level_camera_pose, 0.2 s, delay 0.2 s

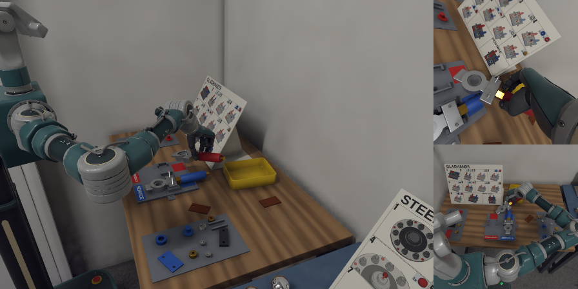R -66 523 938, 1 100 0, 56 0 83, 24, tips 11 26 124, 21 64 125, 2 66 125, -10 43 56, -22 42 51. Base. Camera 1530, 0 46 89, 100 1 0
R483631485501600500556500583024t500500500i500500500m500500500r500500500l500500500 B500500500

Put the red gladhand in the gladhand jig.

R472631495500600500518500598009t506544478i499476490m503478490
